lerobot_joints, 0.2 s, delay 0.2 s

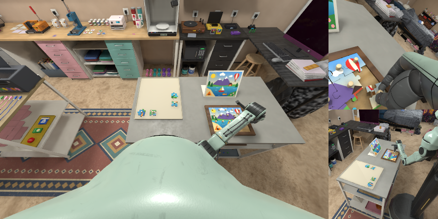R joints 56 31 83 -10 -78 14, 459 -590 60, 0 0 -100, 33 -95 0, 0, tips 19 43 148, 22 68 150, 8 53 80, -13 48 72. Torso joints 606. Base. Head 0 57. Camera 100 -18 774, 54 1 -84, 0 -100 -1
{"j1.pos": 55.6, "j2.pos": 30.6, "j3.pos": 83.2, "j4.pos": -9.8, "j5.pos": -77.6, "j6.pos": 14.3, "grip.pos": 0, "thumb_x.pos": 19.1, "thumb_y.pos": 43.0, "thumb_z.pos": 148.3, "index_x.pos": 21.7, "index_y.pos": 68.0, "index_z.pos": 150.0, "middle_x.pos": 8.2, "middle_y.pos": 52.5, "middle_z.pos": 80.4, "ring_x.pos": -13.5, "ring_y.pos": 48.5, "ring_z.pos": 72.1, "t1.pos": 606.2, "forward.pos": 0.0, "left.pos": 0.0, "turn_left.pos": 0.0, "pan.pos": 0.0, "tilt.pos": 57.3}

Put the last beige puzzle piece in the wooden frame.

{"j1.pos": 56.8, "j2.pos": 34.4, "j3.pos": 76.3, "j4.pos": 1.1, "j5.pos": -72.7, "j6.pos": -1.9, "grip.pos": 0, "thumb_x.pos": 20.5, "thumb_y.pos": 54.5, "thumb_z.pos": 144.9, "index_x.pos": 23.5, "index_y.pos": 56.7, "index_z.pos": 146.5, "middle_x.pos": 8.2, "middle_y.pos": 53.5, "middle_z.pos": 76.1, "ring_x.pos": -13.5, "ring_y.pos": 50.1, "ring_z.pos": 68.1, "t1.pos": 606.2, "forward.pos": -0.1, "left.pos": 0.0, "turn_left.pos": 0.0, "pan.pos": -0.1, "tilt.pos": 57.3}
